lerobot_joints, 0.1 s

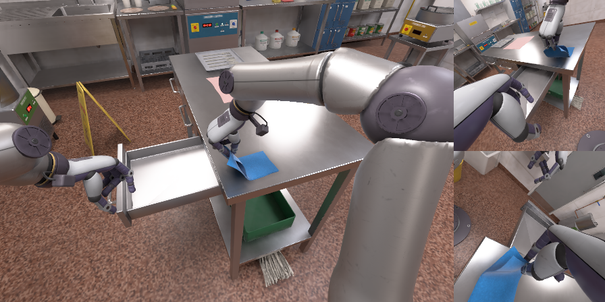R joints -15 20 98 -4 47 -65, 499 -195 991, 15 -27 -95, 27 94 -22, 0, tips 16 40 138, 23 54 138, 6 35 93, -11 28 70. L joints -21 10 113 3 34 -14, 420 110 1008, -19 -16 -97, -82 57 7, 24, tips 16 -20 137, 25 -83 138, 5 -36 98, -11 -31 88. Camera 48 -28 1449, 68 -24 -69, -34 -94 0
{"right_j1.pos": -14.8, "right_j2.pos": 19.7, "right_j3.pos": 97.5, "right_j4.pos": -4.1, "right_j5.pos": 46.6, "right_j6.pos": -65.2, "right_grip.pos": 0, "right_thumb_x.pos": 16.2, "right_thumb_y.pos": 39.8, "right_thumb_z.pos": 138.1, "right_index_x.pos": 22.6, "right_index_y.pos": 54.3, "right_index_z.pos": 137.9, "right_middle_x.pos": 5.5, "right_middle_y.pos": 35.2, "right_middle_z.pos": 92.7, "right_ring_x.pos": -11.0, "right_ring_y.pos": 27.7, "right_ring_z.pos": 70.3, "left_j1.pos": -21.4, "left_j2.pos": 10.3, "left_j3.pos": 113.3, "left_j4.pos": 2.5, "left_j5.pos": 34.2, "left_j6.pos": -14.0, "left_grip.pos": 22, "left_thumb_x.pos": 15.9, "left_thumb_y.pos": -19.7, "left_thumb_z.pos": 136.8, "left_index_x.pos": 25.4, "left_index_y.pos": -83.0, "left_index_z.pos": 137.8, "left_middle_x.pos": 5.5, "left_middle_y.pos": -36.5, "left_middle_z.pos": 98.5, "left_ring_x.pos": -10.9, "left_ring_y.pos": -30.8, "left_ring_z.pos": 88.3}

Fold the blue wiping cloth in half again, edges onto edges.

{"right_j1.pos": -8.2, "right_j2.pos": 18.7, "right_j3.pos": 93.0, "right_j4.pos": 9.4, "right_j5.pos": 50.6, "right_j6.pos": -77.3, "right_grip.pos": 0, "right_thumb_x.pos": 18.1, "right_thumb_y.pos": 60.9, "right_thumb_z.pos": 131.2, "right_index_x.pos": 20.7, "right_index_y.pos": 36.9, "right_index_z.pos": 129.9, "right_middle_x.pos": 5.5, "right_middle_y.pos": 33.4, "right_middle_z.pos": 88.0, "right_ring_x.pos": -10.9, "right_ring_y.pos": 28.1, "right_ring_z.pos": 70.7, "left_j1.pos": -21.5, "left_j2.pos": 10.3, "left_j3.pos": 113.3, "left_j4.pos": 2.4, "left_j5.pos": 34.2, "left_j6.pos": -13.9, "left_grip.pos": 22, "left_thumb_x.pos": 16.1, "left_thumb_y.pos": -19.6, "left_thumb_z.pos": 136.8, "left_index_x.pos": 25.0, "left_index_y.pos": -82.5, "left_index_z.pos": 137.8, "left_middle_x.pos": 5.5, "left_middle_y.pos": -36.5, "left_middle_z.pos": 98.6, "left_ring_x.pos": -10.9, "left_ring_y.pos": -31.1, "left_ring_z.pos": 88.2}
